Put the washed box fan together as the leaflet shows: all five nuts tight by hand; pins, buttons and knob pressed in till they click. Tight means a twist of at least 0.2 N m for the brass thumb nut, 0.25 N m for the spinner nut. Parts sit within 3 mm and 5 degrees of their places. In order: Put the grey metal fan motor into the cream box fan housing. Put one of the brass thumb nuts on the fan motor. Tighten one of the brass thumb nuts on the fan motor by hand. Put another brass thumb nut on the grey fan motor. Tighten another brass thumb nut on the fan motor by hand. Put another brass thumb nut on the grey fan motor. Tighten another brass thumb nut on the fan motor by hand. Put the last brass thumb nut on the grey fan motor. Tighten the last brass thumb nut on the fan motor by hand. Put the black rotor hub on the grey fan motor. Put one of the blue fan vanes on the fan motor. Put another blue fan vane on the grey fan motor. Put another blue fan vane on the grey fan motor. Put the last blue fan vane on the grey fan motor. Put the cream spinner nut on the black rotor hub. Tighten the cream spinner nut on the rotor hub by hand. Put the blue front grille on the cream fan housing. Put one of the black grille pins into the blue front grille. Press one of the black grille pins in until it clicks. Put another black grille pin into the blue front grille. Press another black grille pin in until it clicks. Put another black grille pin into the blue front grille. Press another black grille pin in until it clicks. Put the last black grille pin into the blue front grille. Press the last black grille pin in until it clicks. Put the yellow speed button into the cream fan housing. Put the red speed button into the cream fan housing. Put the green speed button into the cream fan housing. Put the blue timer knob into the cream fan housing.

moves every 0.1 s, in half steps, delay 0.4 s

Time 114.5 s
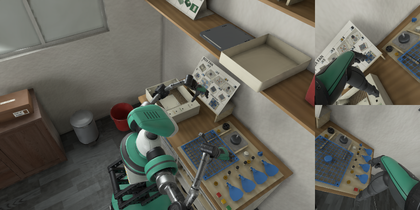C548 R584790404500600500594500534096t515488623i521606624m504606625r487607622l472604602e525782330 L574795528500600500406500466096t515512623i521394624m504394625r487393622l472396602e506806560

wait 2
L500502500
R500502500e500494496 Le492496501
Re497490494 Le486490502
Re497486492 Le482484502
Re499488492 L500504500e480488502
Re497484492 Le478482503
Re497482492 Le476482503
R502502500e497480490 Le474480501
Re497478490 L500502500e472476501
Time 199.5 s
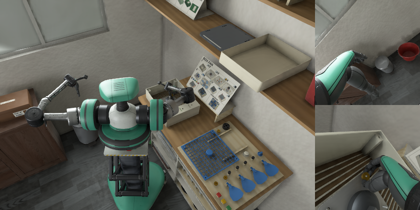C548 R532867608499600500569500573017t514531624i524564625m506563625r490540561l479540555e547778522 L345795552500600499541500409096t515512623i521394624m504394625r487393622l472396602e320749451

R502500502498576500500t505529488m500488495r500501498l500501498
R502500502498572498500
R502502502498568498500t505528488i498487495m500489495
R502502500498548500500t503514496i499494498m500495498
Rt501500500i500501500m500499500r500500501l500500501
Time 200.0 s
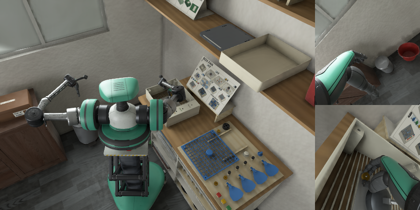C548 R532866609499600500600501505017t514531624i524563625m505562624r490541557l478541552e531783531 L345795551500600499541500409096t515512623i521394624m504394625r487393622l472396602e320749451

R504500500500484500500t500499500m500501500e530486496
R504500500502452498500t500499500i500501500m500501500
R502500500502436500500t500499500i500502500m500502500
R500498500500422500500t500498500i500504500m500503500
R500496500502404500500t500495499i500504500m500504500r500500502l500500502e591466457
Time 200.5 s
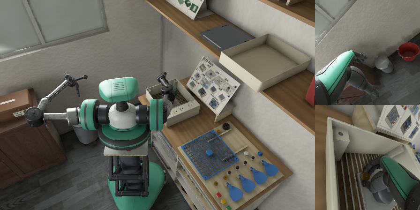C548 R532866609500600500599500488021t514528624i524565625m505564625r490542558l478541552e519786535 L345795552500600499541499409096t515512623i521394624m504394625r487393622l472396602e320749451

R500498498502392500500t501495499m501504500l501497503
R500498498502388502500t501498500r500499506l501498504
R500498498502388502500l500500502e568478447
R500498498502386500500r500499505l500500502
R500498498502408500500r500500502l501499502e531476472
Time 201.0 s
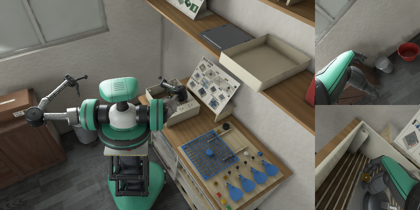C548 R532866609500600500582500557030t514523624i524569625m506568625r490541559l478540554e543778525 L345795552500600499541500409096t515512623i521394624m504394625r487393622l472396602e320749451

R500498498502452500500i499500500r500500502l501499503
R500496500502484502500
hold
hold
hold
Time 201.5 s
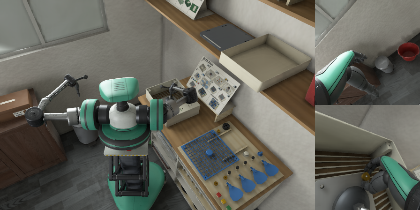C548 R532866608500600500513500599029t515525624i524569625m506569625r490540566l479538559e554773517 L345795552500600499541500409096t515512623i521394624m504394625r487393622l472396602e320749451

R498500500500502500500t500504500i500496500m500496500
Rt500510500i500491500m500490500
R498500500500502500500t500502500i500499500m500499500
R498500500500508500500t501511497i500496499m500496498r500500498l500501499
R500500500500532500500t502522492i499491497m499491496r500500497l500500498
R500498502500560500500t503529488i498487495m499487494l501500497
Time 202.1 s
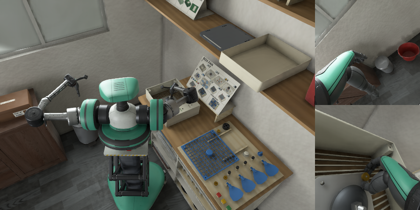C548 R532866608499600500513500599025t515526624i523567625m506567625r490540566l479539559e554773516 L345795552500600499541500409096t515512623i521394624m504394625r487393622l472396602e320749451

R500498502500572500500t504527489r500500497l501500497e471510530
R500498502500574500500t504527489i498486495m500487494r500500497
R500498502498576500500m500487495r500500497l500500498
R500498502498576500500i498486496r500500497l500500498
R502500502498574500500t505528489l500501498e444514539
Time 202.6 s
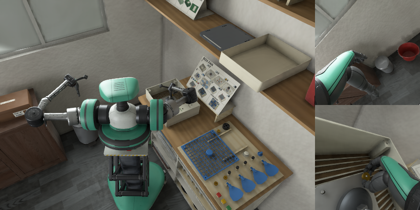C548 R531867608499600500542500591018t514531623i523564625m506564624r490540563l479539557e551775519 L345795551500600499541500409096t515512623i521394624m504394625r487393622l472396602e320749451

R502500502498574500500r500501497l500501498
R502500502498576498500
R502500502498576498500
R502502500498572500500r499501499l500501499
R504502500498566500500t504526490i498488496m499489496
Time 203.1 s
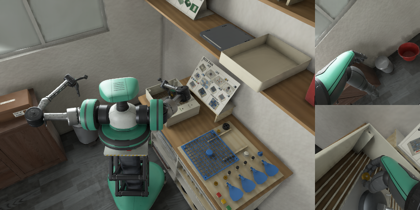C548 R531866609499600500590501544017t514531624i523564625m506563624r491540559l479540553e538779528 L345794551500600499541500409096t515512623i521394624m504394625r487393622l472396602e320749451

R504502498498544500500t502512496i499494498m500495498
Rt500499500i500501500m500501500r501499500l500499501
R502502500500480500500i500501500
R502500500502448500500t500499500i500502500m500502500e580472482
R502498500502432500500t500499500i500502500m500503500
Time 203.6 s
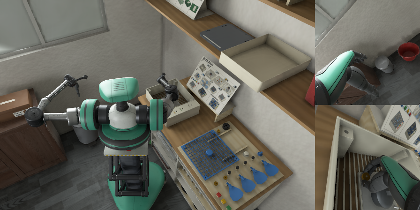C548 R532866609499600500598501480018t515530624i523564625m506563624r490542557l478541552e517786535 L345795552500600499541500409096t515512623i521394624m504394625r487393622l472396602e320749451

R500498498500418500500t500497500i500504500m500504500
R498498500500402500500i500502500m500503500e589466457
R498498500502392500500m500501500
R500498498502388500500i500501501m500501501r499499504l501499504
R500498498502386502500t500502500r499500509l501499507e566476448
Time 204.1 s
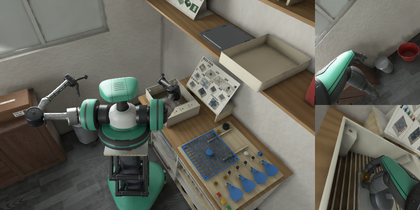C548 R532866609500600500597500525025t515526624i523567625m506567624r491541557l478540552e534781530 L345795552500600499541500409096t515512623i521394624m504394625r487393622l472396602e320749451

R498498498502386502500t501508499i500498500m500498500r499500506l500500505
R500498500502416500500t500505500i500495500m500495500r500501504l500500503e525478477
Ri500494500m500490500r500500502
Rt500499500i500499500m501500500
R498498500500502502500t501513496i499495498m500498498r500500499l500500499
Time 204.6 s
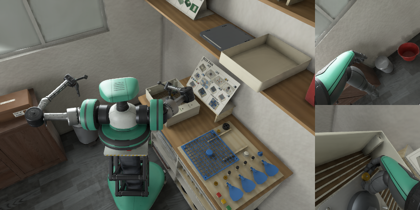C548 R531867608500600499529501596026t515528624i523569626m506568625r490540564l479539558e552774518 L345795551500600499541500409096t515512623i521394624m504394625r487393622l472396602e320749451

R500498500500520502500t502524491i499491496m500493495r500500497l501500497
R500498500500550502500t502521493i499492497
R500498502500570500500t503521493i499491497m499492497r500500497l501501497
R500498504500574500500t504523492i498489497m499490496r500500497e466508532
R500498504500574498500t504526490i498487496m499489496r500500497l500500498
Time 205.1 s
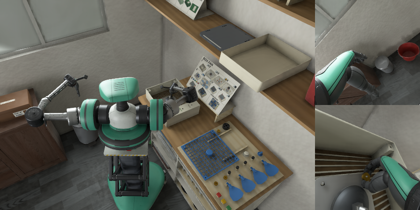C548 R532867608500600499516501599020t515530624i523565625m506565625r490540565l479539559e553773517 L345795552500600499541500409096t515512623i521394624m504394625r487393622l472396602e320749451

R500498502500576498500t505527489m500489495r500500497l500500498
R502498502498576500500l500500498
R502498502498576500500r500501497l500501498
R504498502498576500500e434520538
R504500502498576500500
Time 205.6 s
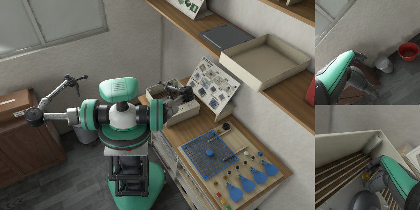C548 R531867608499600500571500571018t514532623i523565625m506564624r490540560l479539555e544776524 L345795551500600499541500409096t515512623i521394624m504394625r487393622l472396602e320749451

R504500500498572498500m499490496r500501499l500501499
R504500500498568498500
R504502498498556500500t503517494i499492498m500494498
Rt501503500i500499500m501499500r500499500l500499501
R504500498500496498500t501499500i500501500m501501500
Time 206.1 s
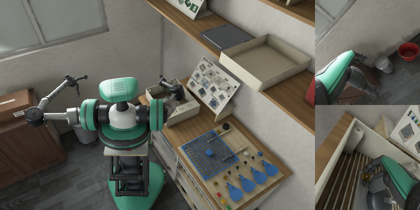C548 R531866609499600501600501503017t514532623i524564625m506564624r490541557l479541552e527782533 L345795551500600499541500409096t515512623i521394624m504394625r487393622l472396602e320749451

R504500500500462498500t501499500i500502500m500501500
R502500500500438500500t501499500i500503500m500502500e584466478
R502498500502424500500t500499500i500503500m500503500
R500498498502408500500t500499499m500502500
R498498498502394500500t500499499i499500500e591466451
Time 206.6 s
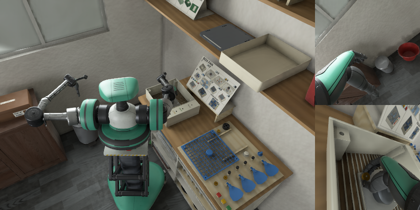C548 R532866609500600500600500491022t514528624i524566625m507565624r490541557l478540552e522784534 L345795552500600499541499409096t515512623i521394624m504394625r487393622l472396602e320749451

R498498498502388500500i500499500
R498498498500386500500t501499501i500501501m500502501r500500509l501499507
R498498498500386502500t501505500i500499500m500499500r500500508e556476451
R498498498502400502500t501498501i500500501m500501501r499500506e535472470
R498498498504442502500t500503500i500495500m500495500r499500502
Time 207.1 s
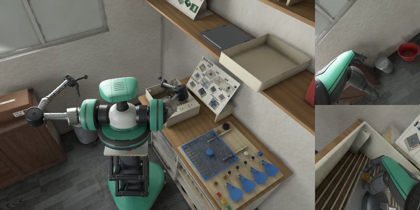C548 R532867609500600500579500562027t514526623i523568625m506568624r490541557l478540552e545776524 L345795552500600499541500409096t515512623i521394624m504394625r487393622l472396602e320749451

R500496500502482502500t500498501i500495500m500490501r500500501
R500498500t500499500i500493499m500495500
R500500500500512500500t500504499i500497499m500498499
R498500498500538500500t501517495i499492497m499494495r500500498l500500498
R498500498500562500500t503527491i498487496m499488494r500500497
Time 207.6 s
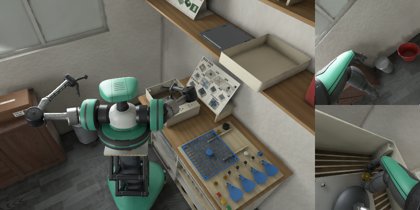C548 R531867608500600500514500599023t515527624i524566626m507566625r490540565l479539559e553771517 L345795552500600499541500409096t515512623i521394624m504394625r487393622l472396602e320749451

R500500500500574500500t504529489i497485495m499486493r500500497l501500497e471508528
R502498500498576500500t505527490m499485494r500500497
R502498500498574500500t506525491r500500497l501501498
R504500498498574500500t508527489m499484493r500500497l500500498
R504500498498574500500r500500497l500500498e444516537
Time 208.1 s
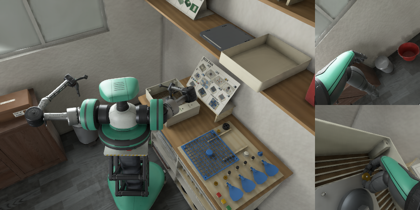C548 R531867609499600500551500586017t513531623i524561625m506565625r490540563l479539557e549774521 L345795552500600499541500409096t515512623i521394624m504394625r487393622l472396602e320749451

R503500496498570500500l500500498
R500500496498552498500t510527489m499483492r500501498l500501498
R500500496498534498500
R500498498500498500500
Rt512527490i498490496m500481492r499501499l500501499
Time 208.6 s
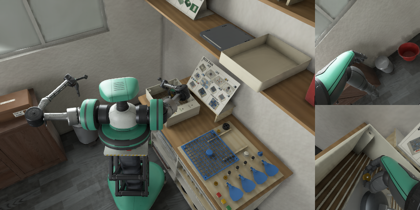C548 R532866609499600501591501542016t511531623i523559624m506565625r490540559l479540554e537778529 L345795552500600499541500409096t515512623i521394624m504394625r487393622l472396602e320749451

hold
hold
Rt512527489i498489496r500501499l500501499
hold
R500498500500510500500
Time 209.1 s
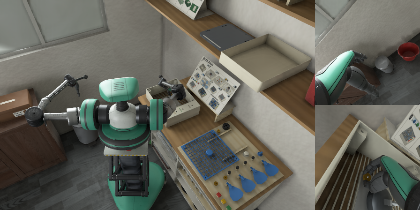C548 R532866609500600501596500529016t511531623i524559624m505566625r490541557l478541552e535779530 L345795552500600499541500409096t515512623i521394624m504394625r487393622l472396602e320749451

R500500500500522502500
R500500500500518502500
R500500500500508500500
Rt513528489r500501500
hold
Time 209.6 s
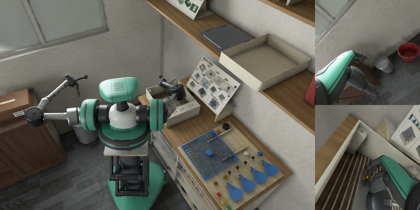C548 R532866609500600501597500525016t512531623i524559624m506566625r490542556l478542551e533780531 L345795551500600499541500409096t515512623i521394624m504394625r487393622l472396602e320749451

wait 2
R500498500t509517495i498493498m500488496
R500498500500500500500t502503500i500499500m500498500
Rt500499500i500501500m500501500
R500498500500498500500t500499500i500502500
Rt501499499i500502499m500501499
Rt501498500i500502500m500502500
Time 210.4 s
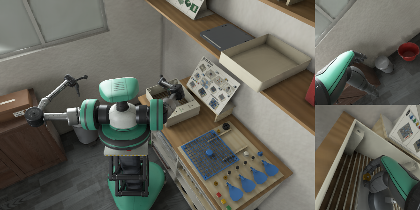C548 R532866609500600501598500520017t511530624i525559625m506567626r490543556l478542551e532780531 L345795552500600499541500409096t515512623i521394624m504394625r487393622l472396602e320749451

Rt502493500i500510500m500507499r500498502l500499502
Rt503493501i500512501m500506500r500498504l500499503
Rt503496501i499507501m500502500r500498507l501498505
R500496500m500498500l500499503
R500476500m500497500r500500504l501498503
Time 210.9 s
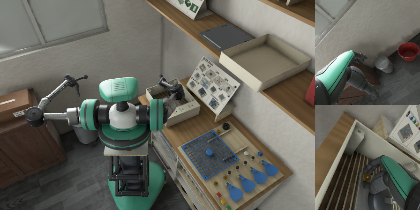C548 R532866609500600501598500521023t511528624i525562625m506570626r490543556l478542551e533780531 L345795552500600499541500409096t515512623i521394624m504394625r487393622l472396602e320749451

R500450498r500500502l501498503
R503426496r500500502l501499503e529456490
R509412489500498500500e538446483
R521406473500492500500r500500501
R535412455498486500500
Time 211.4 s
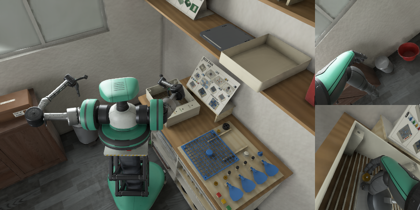C548 R532863609500600501598500521034t514522625i524571626m506572625r490541564l479539557e535777530 L345795552500600499541500409096t515512623i521394624m504394625r487393622l472396602e320749451

R554434433498482500500
R568456415500476500500
R577478402500472500500
R580492398498472498500e577496372
R582500395498472498500
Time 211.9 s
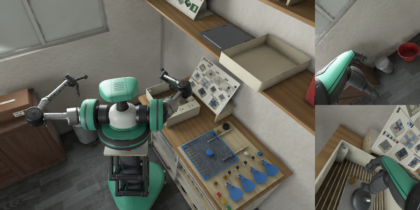C548 R537840602500600501596500528034t514522625i524571626m506571625r490540566l479539559e552764519 L345795552500600499541499409096t515512623i521394624m504394625r487393622l472396602e320749451

R580500396500470500500
R580500396500470500500
R582500395500472500500
R582502395498472500500
R582500395498470498500e474530352
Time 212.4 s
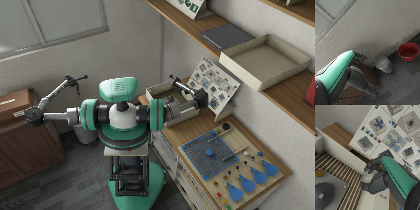C548 R560836573500600501584500554034t514522625i524571626m506571625r490540566l479539559e572765483 L345795552500600499541499409096t515512623i521394624m504394625r487393622l472396602e320749451

R580500396500470498500
R580502396500472500500
R580502394498472500500
R582500395498470500500e454490419
R587500401500468500500e460490438
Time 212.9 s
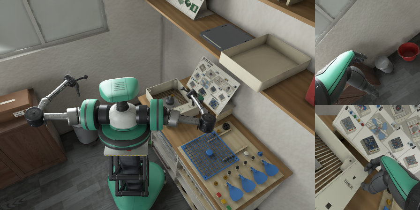C548 R579836548500600500568500573034t514522625i524571626m506571625r490540566l479539559e569772443 L345795551500600499541499409096t515512623i521394624m504394625r487393622l472396602e320749451

R592502408500468500500e471498459
R595508416500468498500e484520482
R590522427500468500500
R564552448500476500500
R537574473500486498500
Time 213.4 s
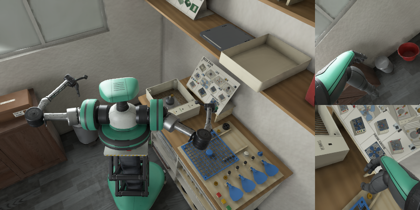C548 R605837518499600500544500590034t514522625i524571626m506571625r490540566l479539559e559770423 L345795551500600499541500409096t515512623i521394624m504394625r487393622l472396602e320749451

R517570490500494498500
R504552498
R498528500
hold
hold
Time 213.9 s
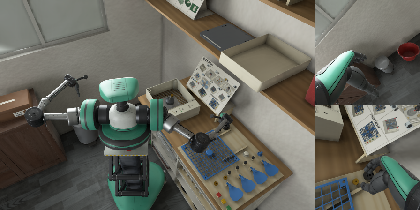C548 R619849506500600500528500596034t514522625i524571626m506571625r490540566l479539559e559779426 L345795551500600499541500409096t515512623i521394624m504394625r487393622l472396602e320749451

hold
R502516504
R503534506500498500500
R503546506
R500548504
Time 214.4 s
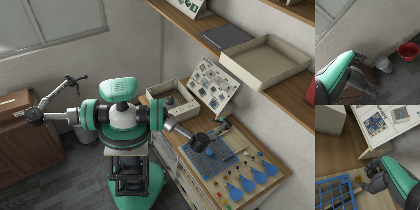C548 R619854506500600500527500596034t514522625i524571626m506571625r490540566l479539559e559780426 L345795551500600499541500409096t515512623i521394624m504394625r487393622l472396602e320749451

R500544500
R500536498
R500518500
R500506500
hold
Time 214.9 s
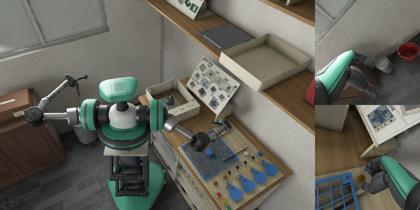C548 R620864507500600500526500597034t514522625i524571626m506571625r490540566l479539559e561785430 L345795552500600499541500409096t515512623i521394624m504394625r487393622l472396602e320749451

hold
Rt501504500i500496500m500497500
Rt501506500i500494500m500495500
Rt500506500i500494500m500495500
Rt500505500i500494500m500495500
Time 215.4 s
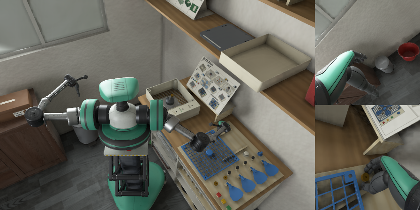C548 R620868507500600500526500597034t514522625i524571626m506571625r490540566l479539559e561786431 L345795552500600499541500409096t515512623i521394624m504394625r487393622l472396602e320749451

Rt500505500i500494500m500495500
Rt500500499i499499500m500495500
Rt500503499i499497499m500499499
Rt501509498i499495499m500498499r500500499
Rt501513497i499493498m500497498r500500497l500500498
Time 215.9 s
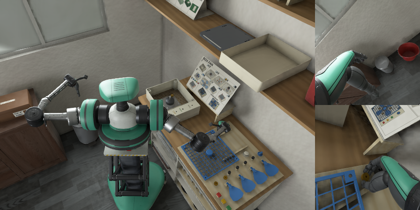C548 R620868507500600500526500597020t515528625i525564626m506564626r490540566l479539559e561786431 L345795551500600499541500409096t515512623i521394624m504394625r487393622l472396602e320749451

Rl501500497
Rr500500497
Rr500500497l501501497
Ri499493498m500496498r500500497
R500494500
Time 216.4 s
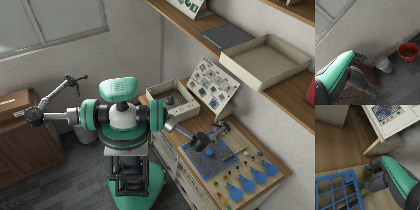C548 R620868507500600500526500597019t515529624i524563626m506563625r490540563l479539557e561786431 L345795551500600499541500409096t515512623i521394624m504394625r487393622l472396602e320749451

R500476500m500496499r500500497l500500498
R498454500
R498430500e496474480
R494414503r499501498l500501499e493474479
R486408514t502512497
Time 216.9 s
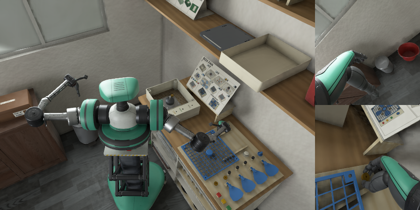C548 R620866507500600500526500596019t514529624i524563626m506563625r490540560l479540554e561785430 L345795552500600499541500409096t515512623i521394624m504394625r487393622l472396602e320749451

R475410525t502513497i498492498m500495498l500501499
R455424546t502514496m500494498r500501499l500501499
R437440564500502500500i498491497
R425464580r500502499
R418484587i499491497e522482530
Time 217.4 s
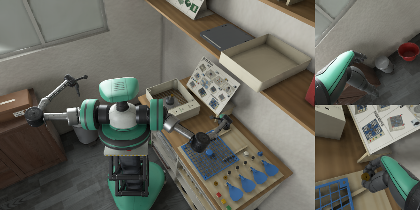C548 R617844510500600500526500596018t515530624i524563626m506563625r490541557l479541552e559777425 L345795551500600499541500409096t515512623i521394624m504394625r487393622l472396602e320749451

R413496593500502502500e527486541
R411498593e530488551
R410498591e531494559
R410498591500502500500e530502565
R410500591
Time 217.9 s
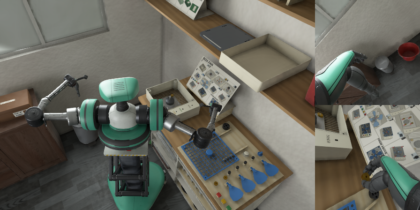C548 R597836531500600500528500596018t515530624i524563626m506563625r490543556l478541551e563770430 L345795551500600499541500409096t515512623i521394624m504394625r487393622l472396602e320749451

R410502591500502500500
R413496593
R412500591500502502500t502510497i498494498m500496498
R414506589t502511497i498493498
R418516585502502500500t502513497m500495498
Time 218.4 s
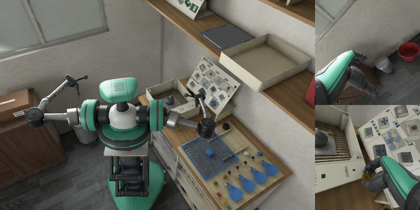C548 R570835558500600500529500596018t515530624i525563626m506563625r490543556l478541551e571769449 L345794552499600499541500409096t515512623i521394624m504394625r487393622l472396602e320750451

R428540573t502514496i499492497e493494606
R444564557502502500500e486496596
R466580536
R484588518i498492498
R495574505
